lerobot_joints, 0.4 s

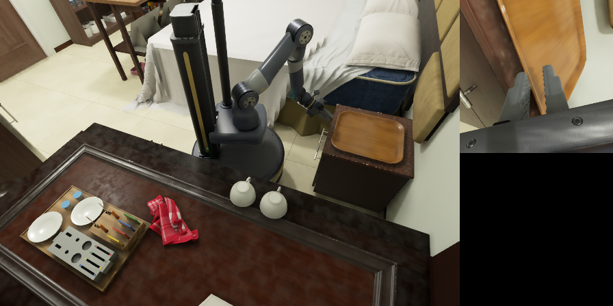R joints -27 52 115 -126 52 78, 521 78 70, 81 -30 -50, 47 -17 87, 18. Torso joints 95. Base. Camera 153 -998 996, -13 64 -75, 99 11 -8
{"j1.pos": -27.4, "j2.pos": 52.5, "j3.pos": 114.9, "j4.pos": -125.6, "j5.pos": 52.1, "j6.pos": 78.1, "grip.pos": 17, "t1.pos": 95.3, "forward.pos": 0.0, "left.pos": 0.0, "turn_left.pos": 0.0}

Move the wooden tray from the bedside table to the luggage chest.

{"j1.pos": -23.2, "j2.pos": 60.4, "j3.pos": 108.3, "j4.pos": -130.9, "j5.pos": 52.2, "j6.pos": 80.1, "grip.pos": 17, "t1.pos": 95.3, "forward.pos": -0.1, "left.pos": -0.1, "turn_left.pos": 0.0}
